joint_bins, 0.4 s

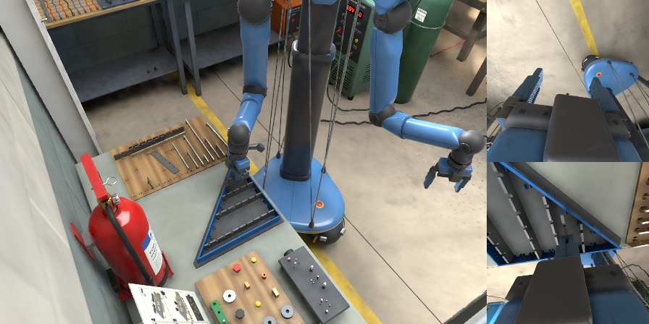R joints 2 -9 117 -3 -105 48, 382 -235 67, 4 -5 -100, -77 -64 0, 5. L joints 48 8 106 0 -114 -48, 343 503 111, 0 0 -100, 0 -100 0, 94. Torso joints 676. Base. Camera 1222 -51 1154, -64 -12 -76, -17 99 -2

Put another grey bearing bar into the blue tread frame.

124 125 125 126 134 131 0 128 128 128 128 128 128 255 128 128 128 128
